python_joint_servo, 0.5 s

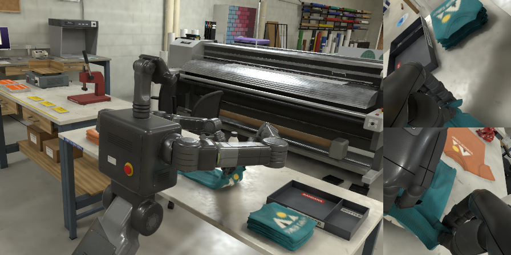R joints 90 34 -92 71 120 -64 -57, 552 -119 110, 0 0 -100, 6 100 0, 0, tips 15 38 124, 20 54 125, 3 53 126, -12 47 122, -28 49 109. L joints 81 13 -81 92 84 -60 -10, 423 -116 109, 0 1 -100, -7 100 1, 0, tips 13 -38 124, 21 -50 126, 3 -52 126, -12 -48 122, -28 -49 109. Torso joints 280. Base. Camera -757 -922 778, 72 63 -31, 67 -74 6
right.servo_j([1.575, 0.595, -1.599, 1.244, 2.089, -1.112, -1.000])
right.gripper.move(0.000)
right.move_thumb(0.015, 0.038, 0.124)
right.move_index(0.020, 0.054, 0.125)
right.move_middle(0.003, 0.053, 0.126)
right.move_ring(-0.012, 0.047, 0.122)
right.move_little(-0.028, 0.049, 0.109)
left.servo_j([1.417, 0.230, -1.419, 1.605, 1.473, -1.046, -0.171])
left.gripper.move(0.000)
left.move_thumb(0.013, -0.038, 0.124)
left.move_index(0.021, -0.050, 0.126)
left.move_middle(0.003, -0.052, 0.126)
left.move_ring(-0.012, -0.048, 0.122)
left.move_little(-0.028, -0.049, 0.109)
torso.move(0.280)
base.move(0.000, 0.000, 0.000)

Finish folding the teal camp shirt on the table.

right.servo_j([1.654, 0.460, -1.617, 1.226, 2.028, -1.110, -0.814])
right.move_thumb(0.019, 0.067, 0.111)
right.move_index(0.019, 0.039, 0.119)
right.move_middle(0.004, 0.044, 0.121)
right.move_ring(-0.013, 0.047, 0.122)
left.servo_j([1.414, 0.432, -1.342, 1.749, 1.576, -1.038, -0.246])
left.move_thumb(0.018, -0.066, 0.111)
left.move_index(0.019, -0.032, 0.118)
left.move_middle(0.004, -0.043, 0.121)
left.move_ring(-0.012, -0.047, 0.122)
left.move_little(-0.028, -0.050, 0.109)
torso.move(0.282)
